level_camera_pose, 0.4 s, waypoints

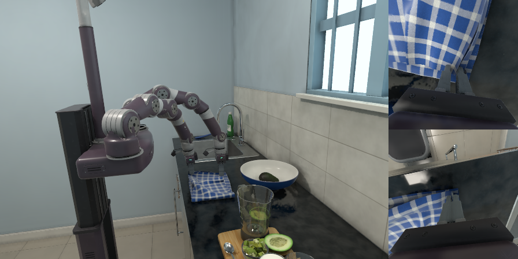R -49 575 1322, 6 98 19, -15 -17 97, 3. L 126 594 1319, 1 100 -7, -4 7 100, 17. Camera 1513, -1 24 97, 100 6 0
R488644581506598519485483597003 L532648580501600493496507600017

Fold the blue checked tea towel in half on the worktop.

R488644581506598518485483597006 L531649581501600493496507600009
